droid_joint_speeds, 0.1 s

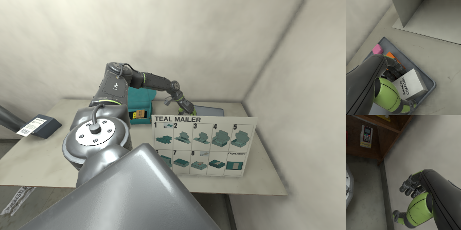R joints 7 61 -105 91 -64 -49 138, 115 -328 601, 0 0 -100, 98 19 0, 42, tips 15 18 124, 21 75 125, 4 75 125, -13 76 122, -27 78 109. L joints 80 66 -112 78 136 -46 -85, 457 371 850, 0 1 -100, -37 93 1, 60, tips 15 -10 125, 21 -84 126, 4 -84 126, -13 -85 121, -28 -86 109. Torso joints 470. Base. Head 49 49. Camera 73 59 1436, 44 49 -75, 75 -66 0

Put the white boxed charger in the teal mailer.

[0.00, 0.00, 0.00, 0.00, 0.00, 0.00, 0.00, 0.56, 0.000, 0.000, 0.000, 0.000, 0.000, 0.000, 0.000, 0.000, 0.000, 0.000, 0.000, 0.000, 0.000, 0.000, 0.000, 0.00, 0.00, 0.00, 0.00, 0.00, 0.00, 0.00, 0.44, 0.000, -0.038, 0.000, 0.000, 0.042, 0.000, 0.000, 0.052, 0.000, 0.000, 0.052, 0.000, 0.001, 0.058, 0.001, 0.000, 0.000, 0.000, 0.00, 0.00, 0.00]
